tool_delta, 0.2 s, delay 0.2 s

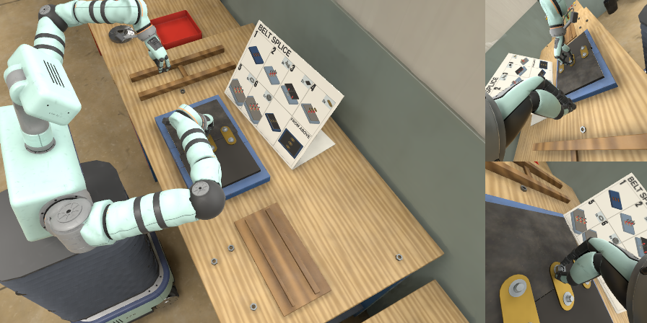R -120 976 758, -1 100 -1, 52 1 85, 5, tips 12 27 104, 13 52 106, 5 38 53. L -276 884 965, -1 100 0, -78 -1 63, 0, tips 11 -40 102, 18 -37 104, 3 -41 105. Base. Camera 1887, 0 83 55, 100 0 0

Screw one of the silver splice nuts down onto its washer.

R500501499499500599495t503511497i502489496m500500500 L500500500t504493497i499504498m501504498 B500500500
